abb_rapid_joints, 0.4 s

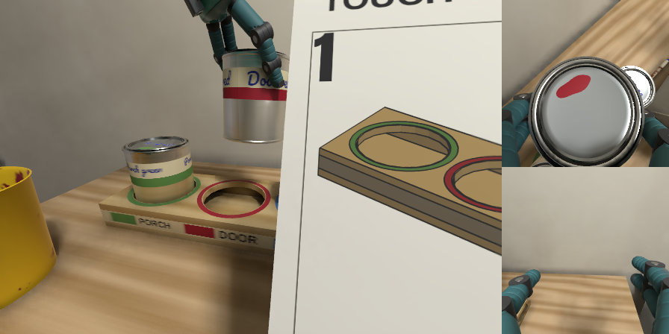R joints 41 57 15 130 61 -81 113, 499 -276 361, 88 33 -34, 35 -94 1, 112, tips 0 -65 145, 12 64 146, -12 64 147. L joints 79 76 -46 118 -91 77 -62, 478 191 235, 41 -28 -87, -56 -83 0, 94, tips 0 57 146, 12 -54 147, -12 -54 147. Torso joints 481. Base. Head 28 22. Camera 190 44 214, 82 44 -37, 47 -88 0
T_ROB_R: MoveAbsJ [40.9,57.3,14.9,129.8,60.6,-81.5,113.3], vmax, fine, tool0;
T_ROB_R: g_MoveTo 111.7;
T_ROB_R: Set_thumb [0.0,-64.6,145.5];
T_ROB_R: Set_index [11.5,64.1,146.5];
T_ROB_R: Set_middle [-11.5,64.1,146.6];
T_ROB_L: MoveAbsJ [78.6,76.2,-46.3,118.0,-91.0,77.1,-62.5], vmax, fine, tool0;
T_ROB_L: g_MoveTo 94.4;
T_ROB_L: Set_thumb [0.0,57.3,146.1];
T_ROB_L: Set_index [11.5,-53.9,147.0];
T_ROB_L: Set_middle [-11.5,-54.4,146.6];
Set_torso [481.1];
Set_base [0.0,0.0,0.0];
Set_head [28.1,22.0];

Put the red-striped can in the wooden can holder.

T_ROB_R: MoveAbsJ [40.9,57.3,14.9,129.9,60.5,-81.5,113.3], vmax, fine, tool0;
T_ROB_R: g_MoveTo 111.8;
T_ROB_R: Set_thumb [0.0,-64.8,145.4];
T_ROB_R: Set_index [11.5,64.2,146.0];
T_ROB_R: Set_middle [-11.5,64.2,146.1];
T_ROB_L: MoveAbsJ [65.8,84.8,-41.9,123.9,-82.6,65.8,-84.5], vmax, fine, tool0;
T_ROB_L: g_MoveTo 79.5;
T_ROB_L: Set_thumb [0.0,28.6,145.3];
T_ROB_L: Set_index [11.5,-28.5,145.9];
T_ROB_L: Set_middle [-11.5,-27.9,145.5];
Set_base [0.0,-0.1,0.0];
